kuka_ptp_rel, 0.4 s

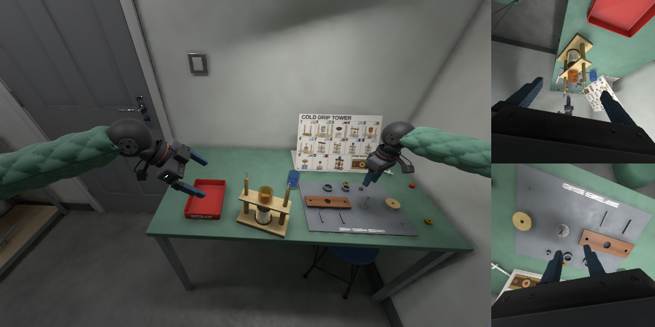R joints 62 84 -70 115 84 -83 9, 608 -559 165, 0 1 -100, -36 93 1, 40. L joints 73 57 -72 136 90 -58 -19, 559 69 304, 9 -65 -75, 99 -3 15, 109. Torso joints 679. Base. Camera 145 -13 689, 77 -9 -64, -12 -99 0

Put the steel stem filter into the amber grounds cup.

R: PTP_REL {A1 -2.92, A2 0.32, A3 -1.31, A4 -2.96, A5 -1.72, A6 4.29, A7 -2.49}
